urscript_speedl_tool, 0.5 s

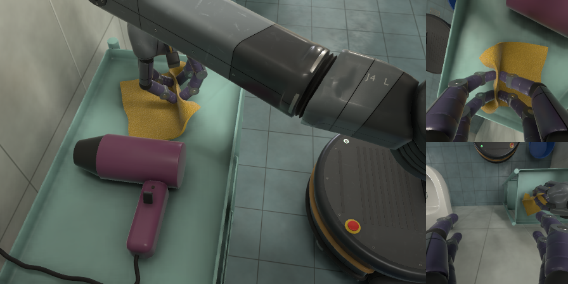R -86 256 729, 0 100 0, -15 0 -99, 151, tips 22 -87 176, 22 87 176, -22 87 176, -22 -87 176. L -73 510 502, 7 100 2, -97 7 -24, 0, tips 22 10 174, 22 -9 174, -22 -10 174, -22 10 174. Camera 1356, -1 81 59, 100 1 0

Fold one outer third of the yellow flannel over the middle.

speedl(in_tool([0.000, 0.000, 0.000, 0.00, 0.00, 0.00]), a=5) # right
rq_move(0) # right
set_thumb([0.000, 0.000, 0.000]) # right
set_index([0.000, 0.000, 0.000]) # right
set_middle([0.000, 0.000, 0.000]) # right
set_ring([0.000, 0.000, 0.000]) # right
speedl(in_tool([-0.001, 0.024, 0.003, 0.35, 0.01, 0.00]), a=5) # left
rq_move(255) # left
set_thumb([0.000, 0.000, 0.000]) # left
set_index([0.000, 0.000, 0.000]) # left
set_middle([0.000, 0.000, 0.000]) # left
set_ring([0.000, 0.000, 0.000]) # left
